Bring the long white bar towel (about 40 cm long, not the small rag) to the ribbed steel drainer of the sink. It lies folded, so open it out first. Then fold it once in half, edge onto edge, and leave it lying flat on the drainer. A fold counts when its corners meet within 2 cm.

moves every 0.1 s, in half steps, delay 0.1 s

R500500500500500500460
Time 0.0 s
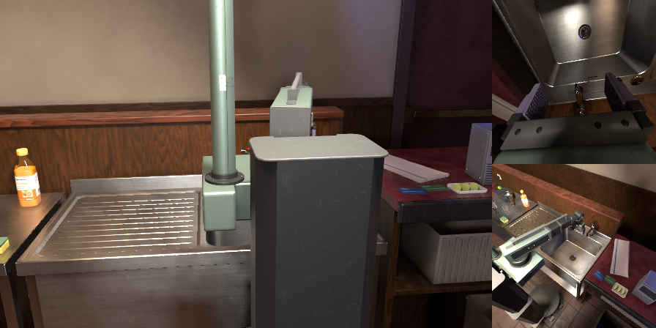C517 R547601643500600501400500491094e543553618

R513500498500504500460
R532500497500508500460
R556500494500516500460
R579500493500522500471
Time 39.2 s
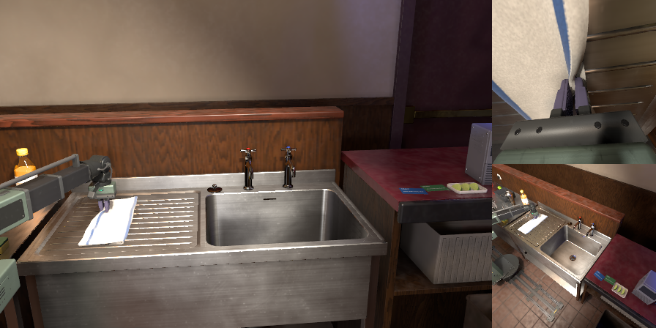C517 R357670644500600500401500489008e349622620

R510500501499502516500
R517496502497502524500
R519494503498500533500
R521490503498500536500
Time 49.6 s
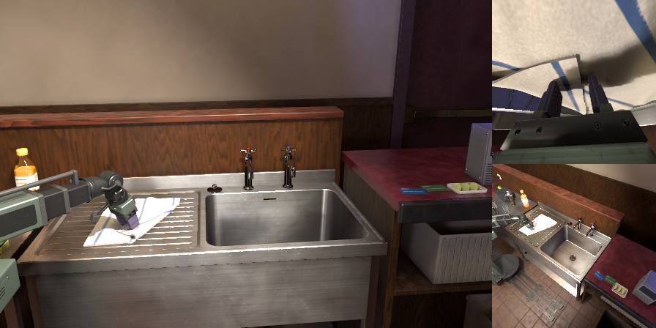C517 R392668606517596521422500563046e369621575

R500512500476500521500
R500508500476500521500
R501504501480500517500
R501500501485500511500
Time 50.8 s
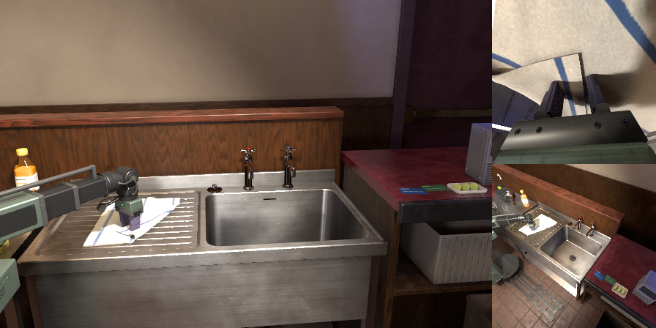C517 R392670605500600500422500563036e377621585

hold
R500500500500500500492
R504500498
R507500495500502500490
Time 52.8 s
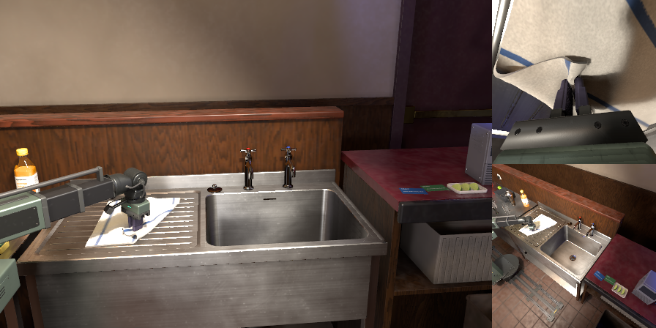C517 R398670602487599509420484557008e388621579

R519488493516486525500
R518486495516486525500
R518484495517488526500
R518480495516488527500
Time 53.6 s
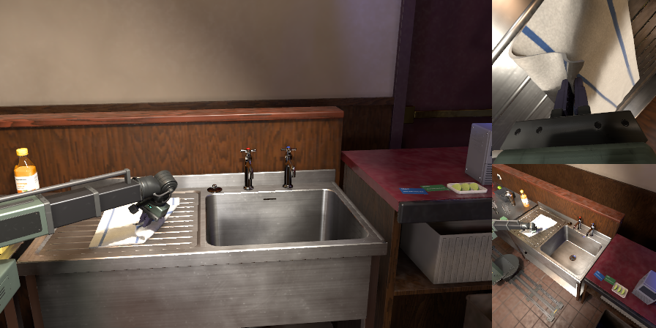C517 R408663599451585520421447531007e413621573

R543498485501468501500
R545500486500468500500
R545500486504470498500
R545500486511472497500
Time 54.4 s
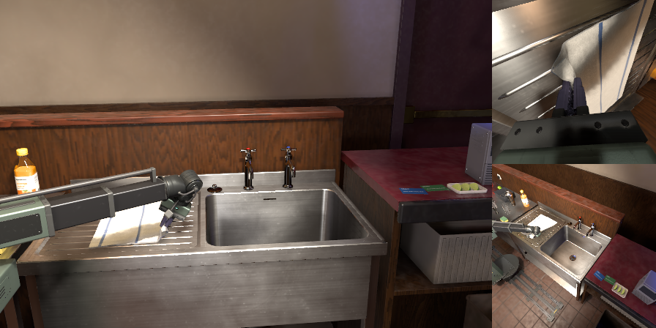C517 R426662593448585510415448492004e431621574

hold
hold
hold
hold
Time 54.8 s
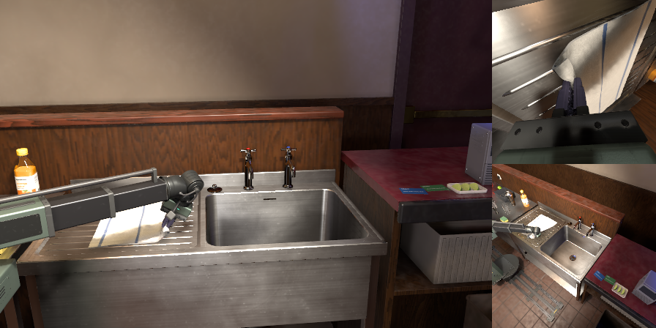C517 R426663593448585511414449491004e431621574

hold
hold
hold
hold
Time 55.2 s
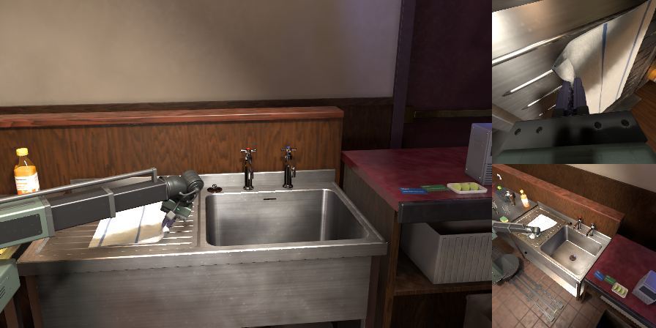C517 R426663593448585511414449491004e431621574

hold
hold
R504506501493496496500
R506510503487494491500
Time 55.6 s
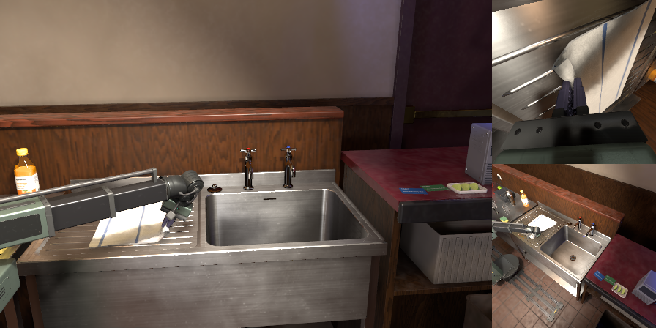C517 R426663593449586508414450491004e431621575

R507512504484496488500
R507508501482496490512
R504504501490498493500
hold
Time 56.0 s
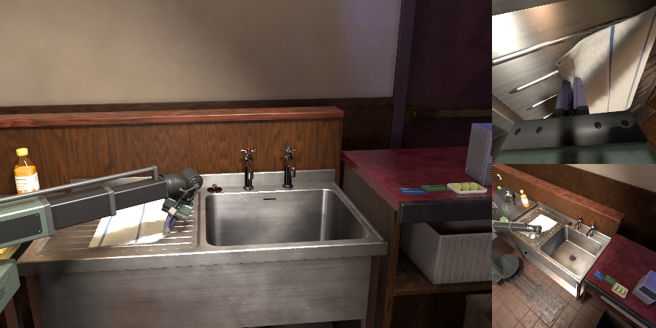C517 R428665593455589497411455494004e430621580

R500500500
R500500500500500500513
hold
R500500500
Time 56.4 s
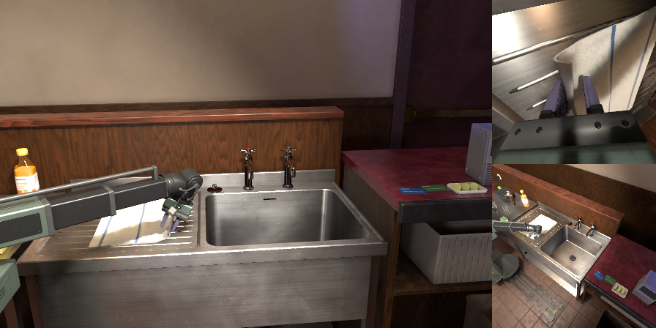C517 R428665593455589497411455494029e430621580

hold
R503500500500500500506
R516500501
R530500503
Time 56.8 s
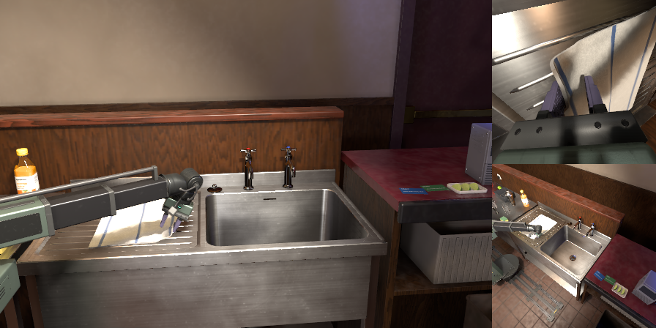C517 R429665593455589497411455494035e431621580

R536500502
R533500502501500499500
R520500502
hold
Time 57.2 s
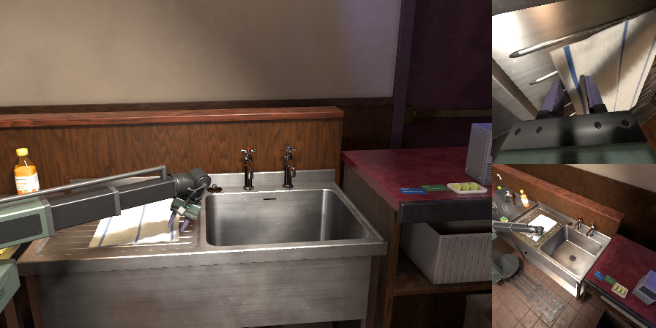C517 R436665594455589498411455494035e437621581

hold
hold
R500490500e500490500
R500472500e500472500
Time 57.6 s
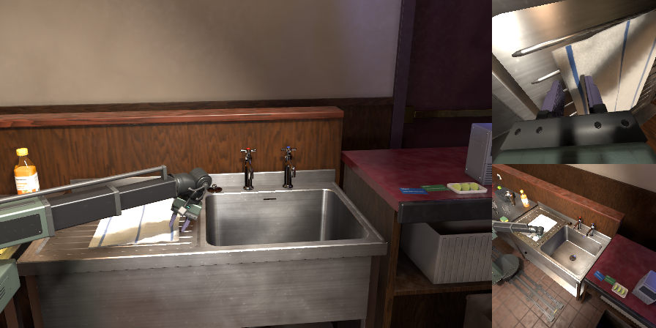C517 R436664594455589498411455494035e437621581

R500458500e501460499
R500454500e503456500
R500456500e500458500
R500468500e500468500
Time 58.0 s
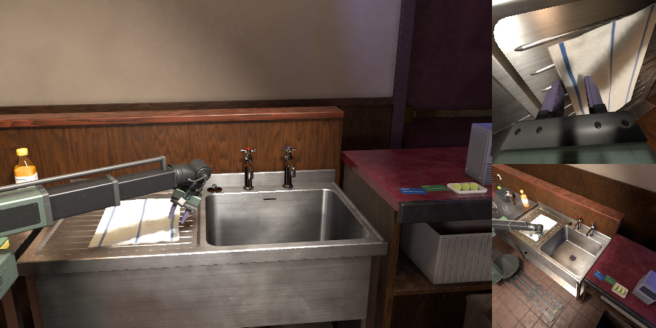C517 R436655594455590498411455494035e437611581

R500486500
hold
hold
R492504509503494497508
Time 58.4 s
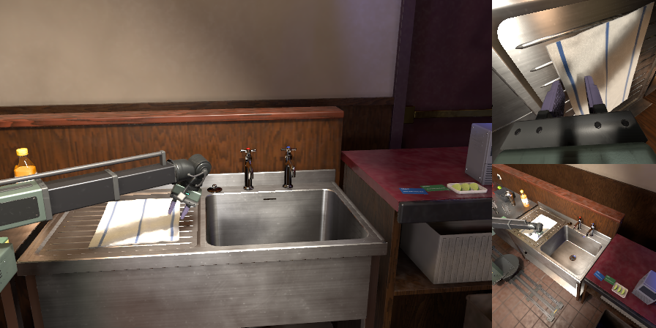C517 R436653594456590498411455494035e437609581

R483508522507486493500
R472510534509480487500
R466512542512476481500
R463512545513474479500
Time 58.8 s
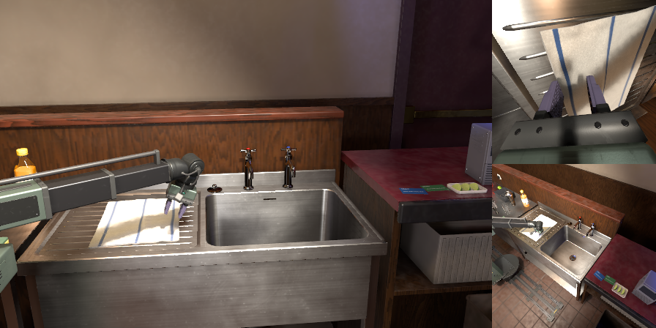C517 R430655601465594498409465478043e428609586

R463510547512472481500
R463510547510472482500
R463508547509470481500
R464506546507470480500
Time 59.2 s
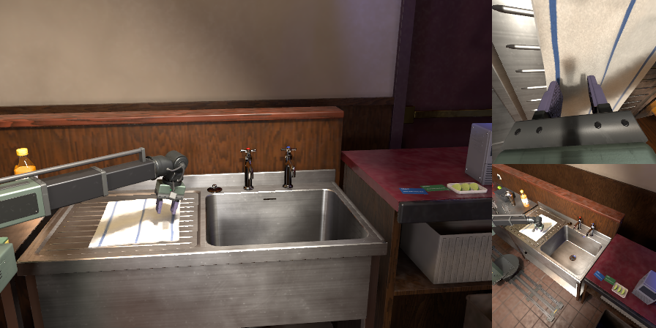C517 R422657611479598499412481456043e414609594

R464506546507472480500
R463504545507472480500
R462504546506470481500
R463502547505470480500
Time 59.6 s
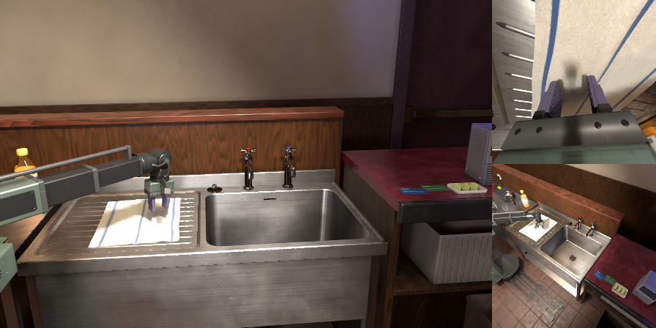C517 R413658622494600501423496436043e400609602

R464500546503472479500
R463498545502472480500
R463498545500470482500
R463498547499470480500
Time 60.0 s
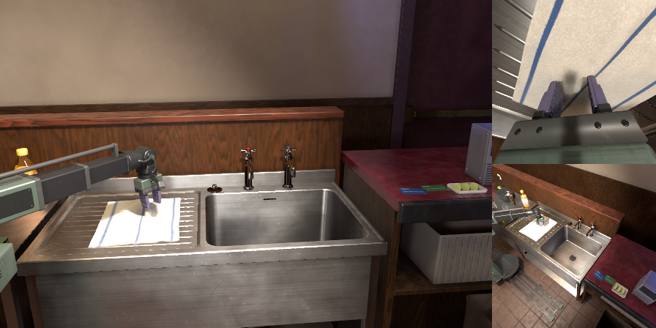C517 R405658632510600503440508420043e387609610

R463496547497470479500
R464494546497472479500
R464492546497472479500
R463490547495472479500
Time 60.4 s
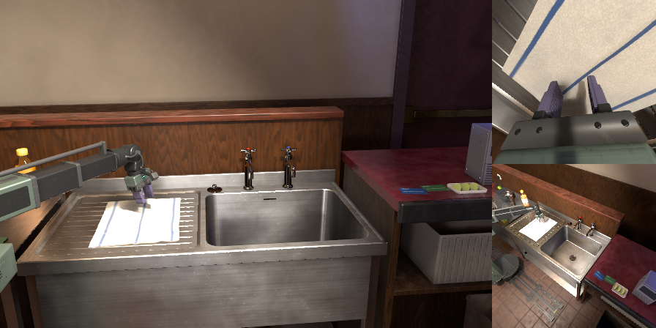C517 R397657643525597504462514409043e373609618

R462490546493472478500
R463488545493472478500
R464488546492472479500
R464486546490472481500
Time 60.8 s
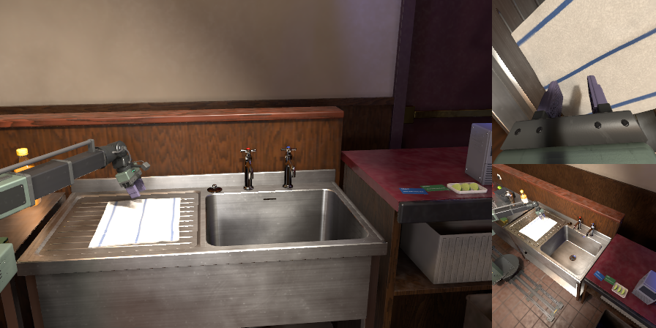C517 R389654653540592505485512402043e360609627

R464486546489474479500
R463484547487474478500
R464484546489476479500
R471486536491480484500
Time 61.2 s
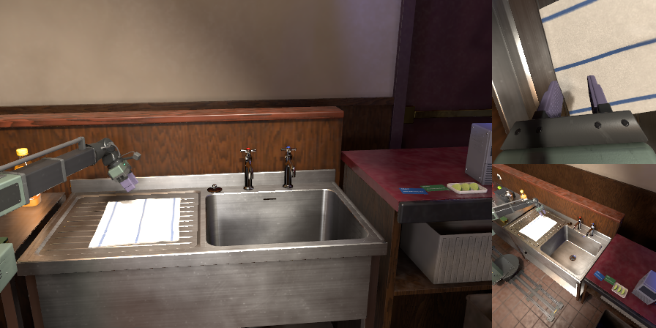C517 R381651662552585506504505400043e351609634

R480488525492486488500
R491494513
R497498503500498497500
hold
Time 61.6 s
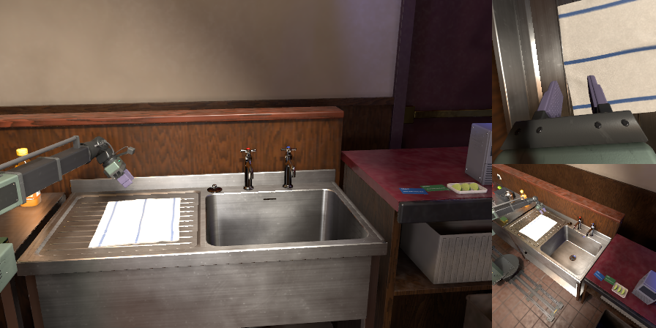C517 R378649667558581507513500401043e344609639

hold
hold
hold
R500506500
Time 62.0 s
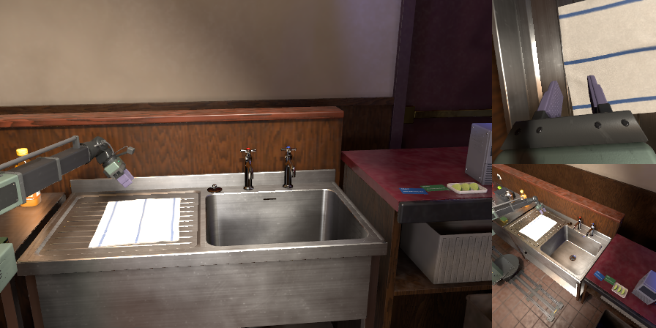C517 R378649667558581508513500401043e343609639

R500518500e500518500
R500534500e501532501
R500546500e503542500
R500550500e503544500
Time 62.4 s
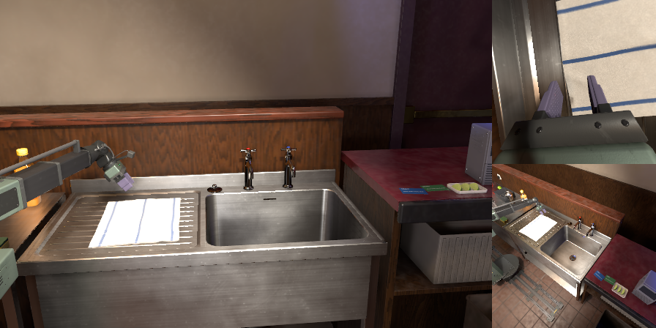C517 R378656667557581508513500401043e344616639

R500544500500500500500e500544500
R500530500e500532500
R500512500
hold
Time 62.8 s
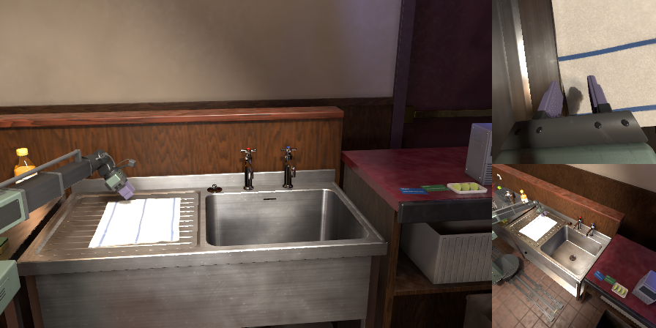C517 R378662667558581508513500401043e344623639

hold
hold
R500502500
R499508504499500507500
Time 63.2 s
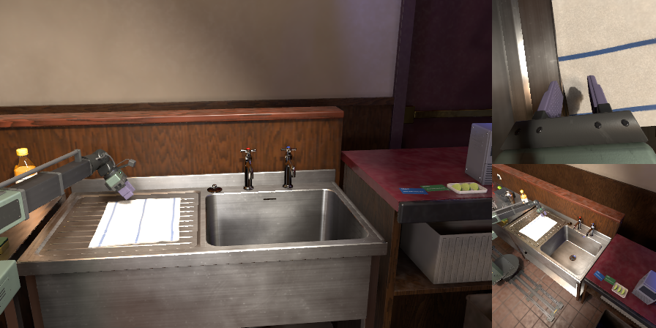C517 R378662667557581508513500401043e344622639

R500514508498498514500
R501520511496496523500
R499524513496496529500
R499522510496498531500
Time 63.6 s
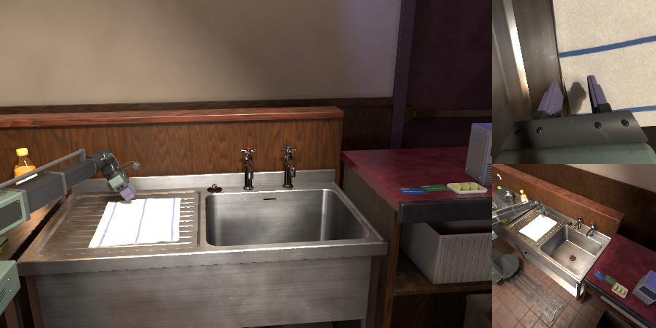C517 R378666669544590507515500401043e349623642

R499520504495500533500
R500518500495500533500
R501516499495500533500
R500512500496500531500
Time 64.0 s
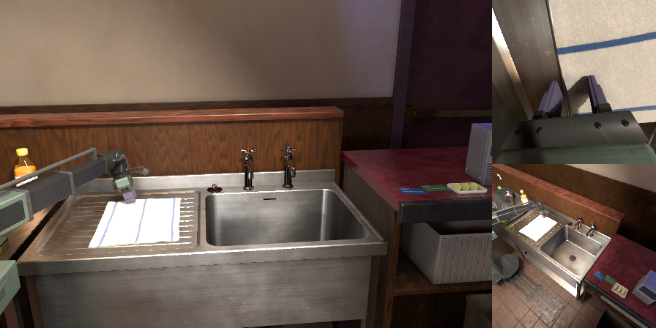C517 R377670669520598503516500401043e359623645

R500508500496500531500
R500504500496500526500
R501502501498502517500
R501500501500502508500
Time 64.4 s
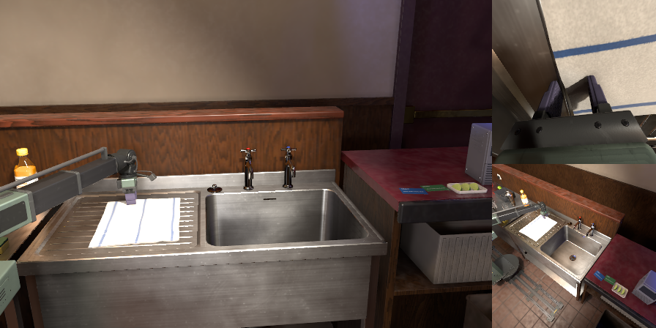C517 R377671669501600500515499401043e368623646

R500500500500500503491
hold
hold
hold
